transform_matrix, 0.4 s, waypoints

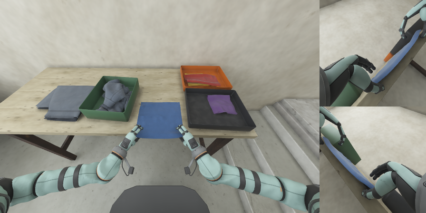R 412 -101 815, 69 33 -64, 58 28 77, 41, tips 13 12 105, 18 65 105, 3 65 105. L 412 103 815, 69 -34 -64, -58 29 -76, 43, tips 13 -10 105, 18 -66 106, 3 -66 106. Base. Head 0 40. Camera 166 0 1322, 64 0 -77, 0 -100 0
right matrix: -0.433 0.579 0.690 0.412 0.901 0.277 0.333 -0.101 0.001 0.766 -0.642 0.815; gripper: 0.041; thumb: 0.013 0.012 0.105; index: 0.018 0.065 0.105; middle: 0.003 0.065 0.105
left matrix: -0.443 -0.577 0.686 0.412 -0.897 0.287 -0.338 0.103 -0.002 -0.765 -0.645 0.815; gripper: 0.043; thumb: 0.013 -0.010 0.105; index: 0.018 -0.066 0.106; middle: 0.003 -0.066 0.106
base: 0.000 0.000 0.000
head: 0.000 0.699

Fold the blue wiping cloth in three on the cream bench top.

right matrix: -0.441 0.578 0.687 0.404 0.898 0.283 0.338 -0.102 0.001 0.765 -0.644 0.805; gripper: 0.028; thumb: 0.013 0.017 0.105; index: 0.018 0.059 0.105; middle: 0.003 0.059 0.105
left matrix: -0.435 -0.581 0.688 0.403 -0.900 0.275 -0.337 0.106 0.007 -0.766 -0.643 0.804; gripper: 0.027; thumb: 0.013 -0.019 0.104; index: 0.018 -0.055 0.105; middle: 0.003 -0.057 0.105
